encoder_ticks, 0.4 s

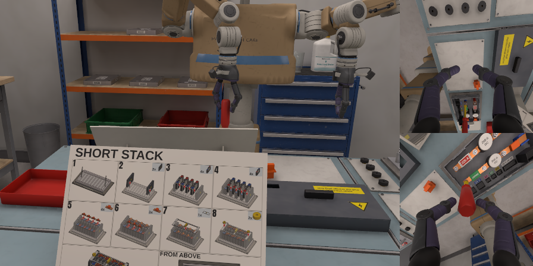R joints 126 -9 -125 104 -43 26 -30, 323 -42 220, -1 -1 -100, -61 -79 1, 38, tips 0 -28 146, 0 27 147. L joints 119 48 -119 117 -75 13 -25, 347 332 225, 0 0 -100, 100 0 0, 24, tips 0 20 146, 0 -20 146. Torso joints 627. Base. Camera 1551 25 537, -94 -12 -32, -13 99 1
3485,1948,627,3230,1559,2344,1705,38,0,-28,146,0,27,147,3401,2598,690,3380,1193,2199,1767,24,0,20,146,0,-20,146,627,0,0,2048

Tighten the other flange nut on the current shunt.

3491,1947,621,3237,1570,2339,1120,39,0,-28,146,0,27,147,3401,2599,690,3380,1193,2199,1767,24,0,20,146,0,-21,146,627,0,0,2048
